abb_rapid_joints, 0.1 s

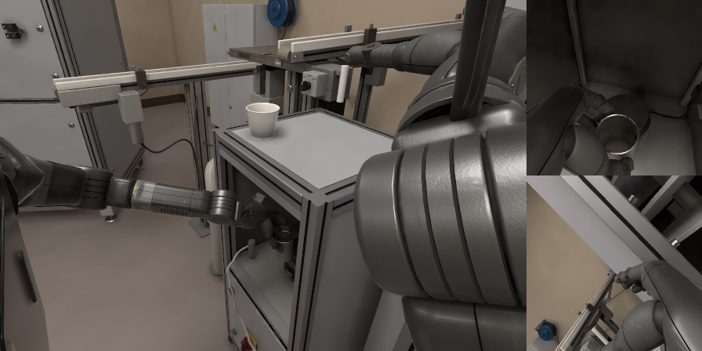R joints 58 19 -21 139 17 -72 109, 460 -53 740, 46 89 7, 84 -46 28, 96, tips 15 -12 123, 21 106 124, 4 106 125, -13 107 122, -28 104 102. L joints 40 48 -55 90 23 -34 95, 585 242 191, 28 -54 -80, -88 -47 0, 45, tips 15 -16 124, 21 -75 125, 4 -76 126, -12 -70 122, -28 -72 109. Torso joints 211. Camera 157 -206 760, 53 68 -50, 79 -61 2
T_ROB_R: MoveAbsJ [57.6,19.3,-21.1,139.5,17.3,-72.1,108.7], vmax, fine, tool0;
T_ROB_R: g_MoveTo 96.0;
T_ROB_R: Set_thumb [14.9,-12.0,123.1];
T_ROB_R: Set_index [21.1,105.6,124.2];
T_ROB_R: Set_middle [3.9,106.3,125.3];
T_ROB_R: Set_ring [-12.5,106.7,121.6];
T_ROB_R: Set_little [-28.1,104.3,102.2];
T_ROB_L: MoveAbsJ [39.7,48.3,-55.2,90.0,22.5,-34.3,94.9], vmax, fine, tool0;
T_ROB_L: g_MoveTo 44.6;
T_ROB_L: Set_thumb [15.0,-16.3,124.4];
T_ROB_L: Set_index [20.8,-75.5,125.4];
T_ROB_L: Set_middle [3.7,-76.2,125.6];
T_ROB_L: Set_ring [-12.2,-70.0,121.6];
T_ROB_L: Set_little [-27.7,-71.6,109.2];
Set_torso [211.0];

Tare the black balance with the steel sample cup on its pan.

T_ROB_R: MoveAbsJ [57.5,19.3,-21.1,139.6,17.3,-72.0,108.8], vmax, fine, tool0;
T_ROB_L: MoveAbsJ [47.4,41.0,-57.7,77.3,25.9,-33.6,91.2], vmax, fine, tool0;
T_ROB_L: g_MoveTo 30.1;
T_ROB_L: Set_thumb [16.2,-34.1,121.4];
T_ROB_L: Set_index [21.2,-65.6,124.3];
T_ROB_L: Set_middle [4.0,-69.8,124.1];
T_ROB_L: Set_little [-27.7,-71.5,109.2];
